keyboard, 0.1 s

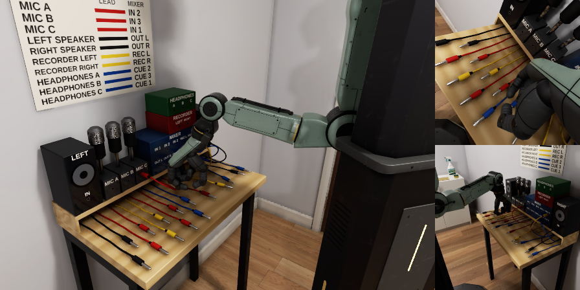R -69 454 724, 25 96 -10, -95 26 20, 5, tips 22 39 129, 24 74 131, 8 52 89, -14 49 80. Base. Camera 539, 1 39 92, 100 -2 0

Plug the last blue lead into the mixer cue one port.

> f4 w1 q6 j1
